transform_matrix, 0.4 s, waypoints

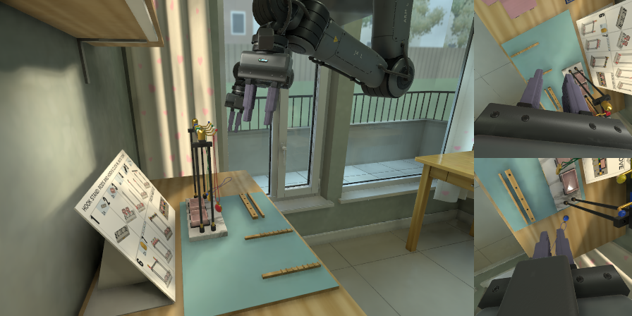R 306 -110 311, 24 4 -97, 96 -18 23, 14. L 342 285 404, 16 0 -99, 81 -57 13, 34. Base. Camera 503 761 472, -22 -93 -30, -97 24 -2
right matrix: 0.164 0.956 0.245 0.306 0.983 -0.178 0.035 -0.110 0.077 0.235 -0.969 0.311; gripper: 0.014
left matrix: 0.563 0.811 0.159 0.342 0.821 -0.571 0.001 0.285 0.092 0.130 -0.987 0.404; gripper: 0.034
base: 0.000 0.000 0.000

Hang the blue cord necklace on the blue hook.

right matrix: 0.346 0.920 0.184 0.273 0.937 -0.327 -0.123 -0.214 -0.053 0.215 -0.975 0.191
left matrix: 0.563 0.811 0.160 0.342 0.821 -0.571 0.003 0.284 0.093 0.130 -0.987 0.404
